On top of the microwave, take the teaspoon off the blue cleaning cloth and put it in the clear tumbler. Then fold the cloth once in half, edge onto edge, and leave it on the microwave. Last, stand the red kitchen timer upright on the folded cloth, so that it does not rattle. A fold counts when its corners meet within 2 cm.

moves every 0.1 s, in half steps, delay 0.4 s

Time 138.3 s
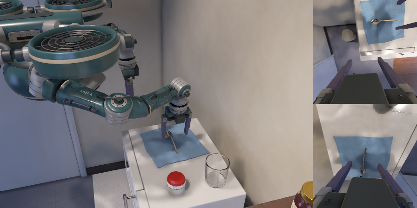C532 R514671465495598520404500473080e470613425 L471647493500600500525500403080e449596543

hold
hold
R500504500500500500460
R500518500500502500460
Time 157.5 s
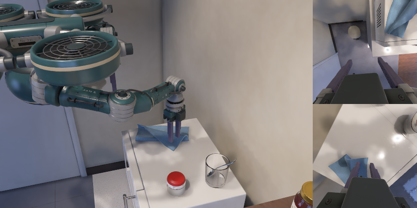C532 R514676465500600501430500429030e472612429 L449649526500600500525500403080e433602578

R496518504500500500496
R491536509
R487550512
R489546512
R493538510
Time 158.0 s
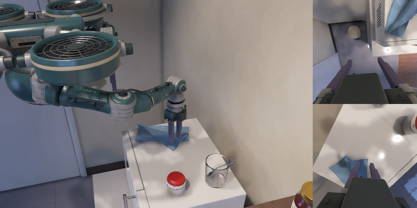C532 R515675465500600500429500429030e473612429 L449649526500600500525500403080e433602578

R497526505
R499518502
R499514502500498500495
hold
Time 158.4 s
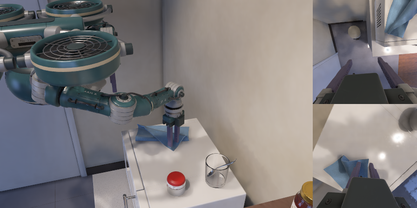C532 R513683467500600500429500430026e472616431 L449649526500600500525500403080e433602578

R503504504500500500492
hold
R503504504500500500492
R503504504
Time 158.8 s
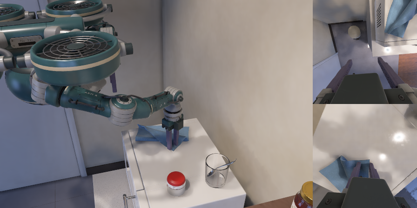C532 R513687468500600500429500429026e472618432 L449649526500600500525500403080e433602578

R503504504500500500496
R503504504
R503504504500500500497
R503504504
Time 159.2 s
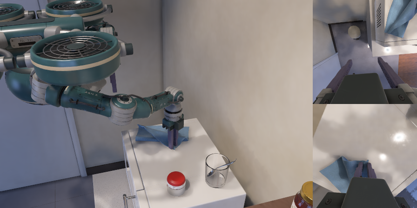C532 R513688468500600500429500429011e472618433 L449649526500600500525500403080e433602578

R503504504
hold
hold
hold
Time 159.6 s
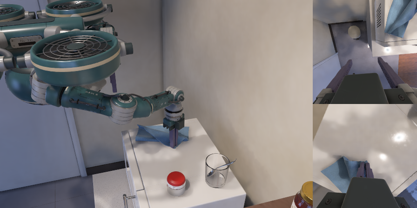C532 R514688469500600500429500429004e472618434 L449649526500600500525500403080e433602578

R502486505500492496500
R506466510499484493500
R510446516501476489500
R512436524502472487500
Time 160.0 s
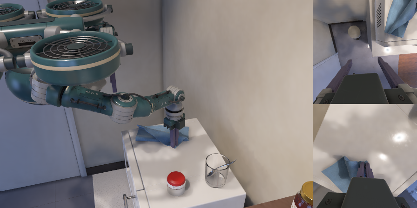C532 R514688469500600500429500429004e472618435 L449649526500600500525500403080e433602578

R515436532502468487500
R519440539500468487500
R522452545500466487500e509470527
R522464549500468487500
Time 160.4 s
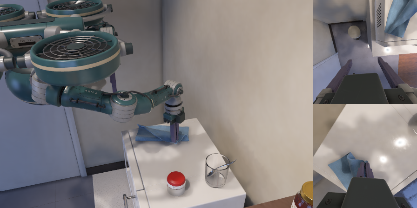C532 R515681472505600500438504422004e472615433 L449649526500600500525500403080e433602578

R526478551502468487500
R525492553503468486500
R526506551503466486500
R525520548501468485500
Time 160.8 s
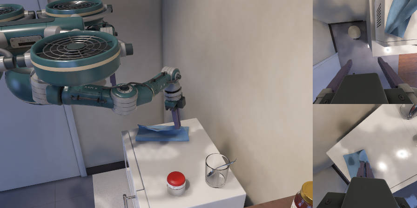C532 R519670479514599503457509410004e474610435 L449649526500600500525500403080e433602578

R521530542503470486500
R517536538502472487500
R513534527501476489500
R510526521500484491500
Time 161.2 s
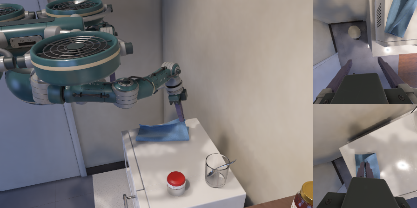C532 R524669489521597508478512403004e474609442 L449649526500600500525500403080e433602578

R504514509500492496500
R501506503501496498500
hold
R500500500
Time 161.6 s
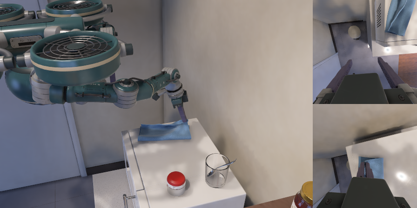C532 R527675496527595513497514401004e473612448 L449649526500600500525500403080e433602578

hold
hold
hold
R504508506501496498500
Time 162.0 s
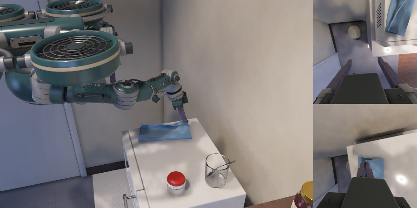C532 R527676497528595514499514401004e473613448 L449649526500600500525500403080e433602578

R504516513500492496500
R504524518501490494500
R504526518501490494500
R505526512
R504524509500498500526
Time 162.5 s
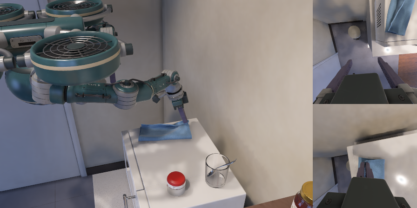C532 R528677497528595514501515401004e473613448 L449649526500600500525500403080e433602578

R502514505500500500500
hold
hold
R501500498
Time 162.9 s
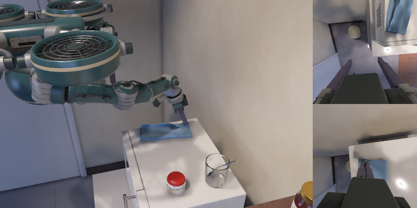C532 R528682500530594516506515401004e472616451 L449649526500600500525500403080e433602578

hold
hold
hold
R500498500
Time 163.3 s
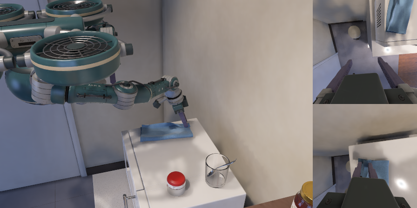C532 R529683501530594516506515401024e471617453 L449649526500600500525500403080e433602578

R500488500
R500478500
R503476499
R503482499
R504496497
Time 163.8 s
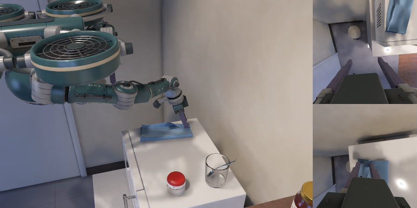C532 R529683501530594516506515401030e471617453 L449649526500600500525500403080e433602578

R504508497
R504520497
R501526498
R500524500
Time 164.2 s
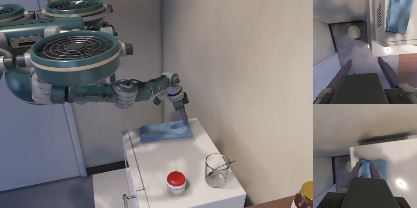C532 R529679500530594516506515401030e472615452 L449649526500600500525500403080e433602578

R499520502
R500512500
hold
hold
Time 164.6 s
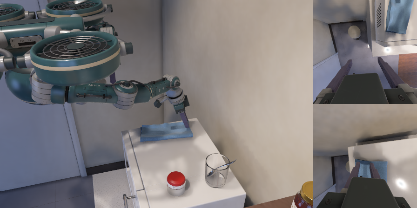C532 R529683500530594516506515401030e471616453 L449649526500600500525500403080e433602578

hold
R500474500
R499446497500500500540
R497420479499500502540
R491418455496500507540e515452443
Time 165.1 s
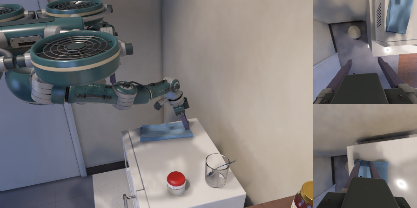C532 R529685500530594516506515401030e471618454 L449649526500600500525500403080e433602578

R487432424495500511540
R481456403494502513540
R476482387494502513535
R477494385494502513500
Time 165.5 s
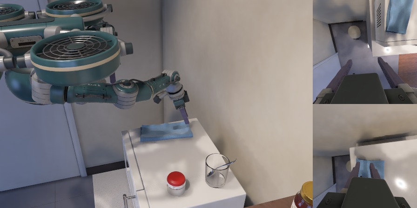C532 R529674498530594516506515401031e472614450 L449649526500600500525500403080e433602578

R477502381493500514500
R476502383493500514500
R474502382493500514500
R476502383494502513500
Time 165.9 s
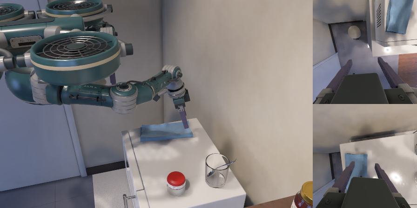C532 R526666479524596512504511401067e474608434 L449649526500600500525500403080e433602578

R477502385494502513500
R478502384494502513500e470488444
R477500385494500513500
R477500385494500513500
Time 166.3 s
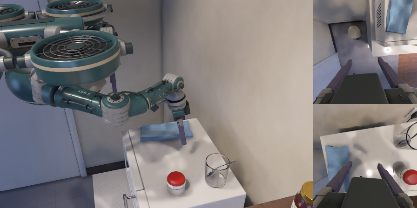C532 R521667457515599508503507400080e470608418 L449649526500600500525500403080e433602578

R477500390494502513500
R480502402495502511500
R485500423494500508500
R489500445495500506500
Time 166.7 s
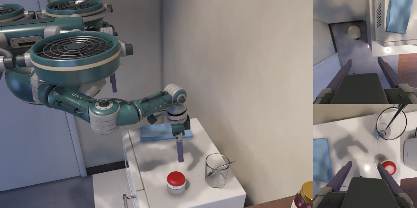C532 R517667434508600504502504400080e464606407 L449649526500600500525500403080e433602578

R496500471
hold
hold
hold
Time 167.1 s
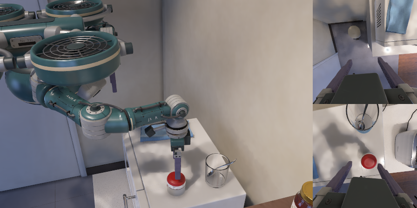C532 R513667417501600501502501400080e460606401 L449649526500600500525500403080e433602578

R500518500
R500536500
R498552499
R500554500
R500556500
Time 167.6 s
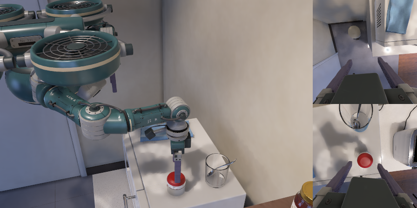C532 R513667414500600500501500400080e459606401 L449649526500600500525500403080e433602578

R500556500
R500548500
R500536500
R500518500
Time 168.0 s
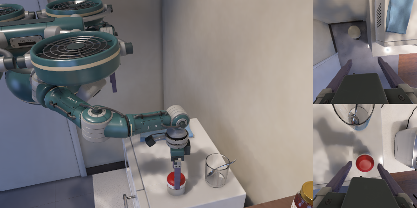C532 R513675414500600500501500400080e460609401 L449649526500600500525500403080e433602578

hold
R500500500
hold
hold
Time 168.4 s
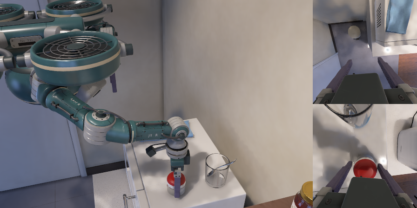C532 R513685414500600500501500400080e460613403 L449649526500600500525500403080e433602578

R500500500500500500492
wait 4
R500500500500500500492
hold
R500500500500500500492
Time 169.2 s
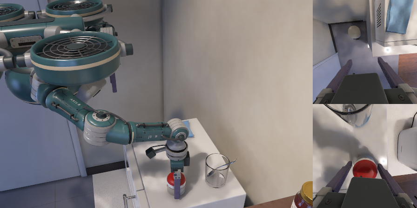C532 R513686414500600500501500400078e460613403 L449649526500600500525500403080e433602578

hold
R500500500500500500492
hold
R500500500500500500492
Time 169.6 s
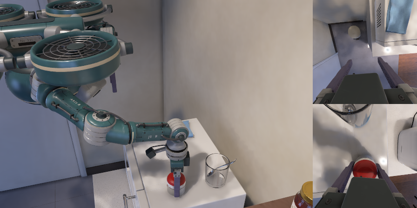C532 R513686414500600500501500400062e460613403 L449649526500600500525500403080e433602578

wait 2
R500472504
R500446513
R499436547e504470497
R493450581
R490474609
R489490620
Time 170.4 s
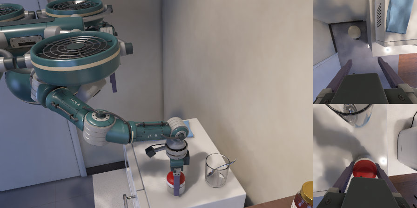C532 R513683415500600500501500400062e460613403 L449649526500600500525500403080e433602578

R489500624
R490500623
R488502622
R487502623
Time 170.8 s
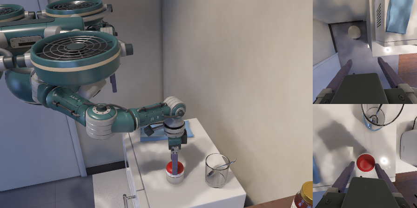C532 R512674431500600499501499400064e462608404 L449649526500600500525500403080e433602578

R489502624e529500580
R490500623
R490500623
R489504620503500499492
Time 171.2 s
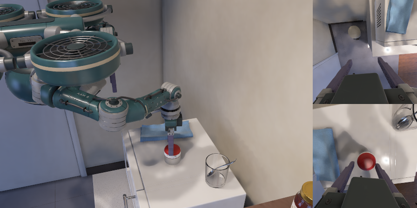C532 R509674454500600499501499400066e468610415 L449649526500600500525500403080e433602578

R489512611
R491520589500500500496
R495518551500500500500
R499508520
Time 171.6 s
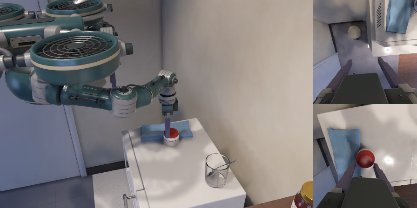C532 R507674478500600499501499400054e473610432 L449649526500600500525500403080e433601578

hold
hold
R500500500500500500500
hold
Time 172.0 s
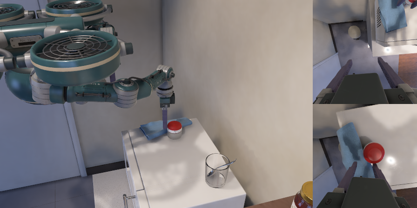C532 R505677493500600499501499400050e473612448 L449649526500600500525500403080e433601578

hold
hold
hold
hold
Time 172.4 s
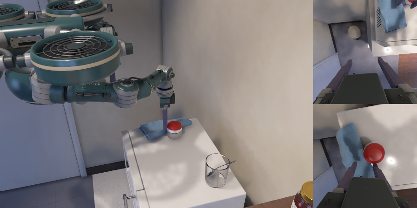C532 R505677493500600500501500400050e473612448 L449649526500600500525500403080e433601578

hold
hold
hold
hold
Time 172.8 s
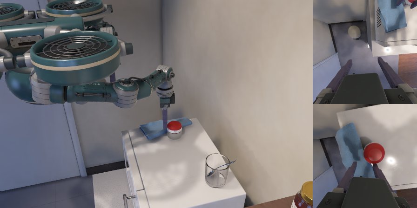C532 R505677493500600500501500400050e473612448 L449649526500600500525500403080e433601578

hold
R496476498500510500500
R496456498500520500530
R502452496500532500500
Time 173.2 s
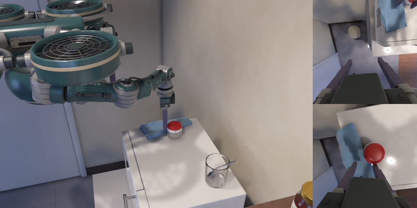C532 R505677493500600500501500400050e473612448 L449649526500600500525500403080e433601578

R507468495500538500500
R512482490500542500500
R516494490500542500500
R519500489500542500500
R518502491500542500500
